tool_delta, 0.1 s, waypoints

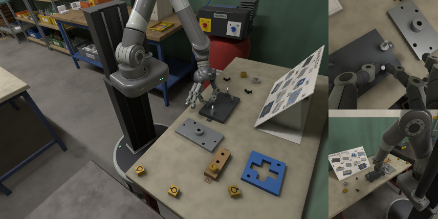R 162 662 790, 8 86 -51, -96 -6 -26, 7, tips 0 -18 175, 30 95 176, 0 13 178, -30 108 170. Base. Camera 725, -7 66 75, 99 10 0

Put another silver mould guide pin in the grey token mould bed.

R505501492501501500507t500495500i500500500m500504500r500500500 B500500500
